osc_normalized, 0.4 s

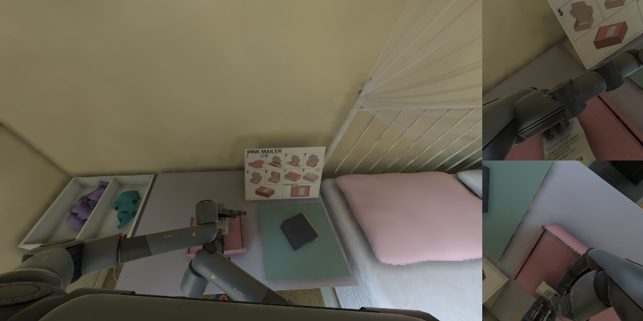R 344 107 891, 98 2 -22, -21 -15 -97, 0, tips 19 39 123, 24 52 121, 6 50 118, -14 62 121. L 406 107 864, -27 -11 -96, -95 -12 28, 39, tips 125 -14 39, 26 -69 125, 6 -69 124, -15 -70 121. Base. Head 3 48. Camera 129 4 1597, 67 3 -74, 5 -100 0

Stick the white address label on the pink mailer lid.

[0.000, 0.000, 0.000, 0.000, 0.000, 0.000, 1.00, 0.000, 0.000, 0.000, 0.000, 0.000, 0.000, 0.000, 0.000, 0.000, 0.000, 0.000, 0.000, 0.000, -0.001, -0.015, 0.000, 0.000, 0.000, 0.20, 0.000, 0.000, 0.000, 0.000, 0.000, 0.000, 0.000, 0.000, 0.000, 0.000, 0.000, 0.000, 0.000, 0.000, 0.000, 0.000, 0.000]
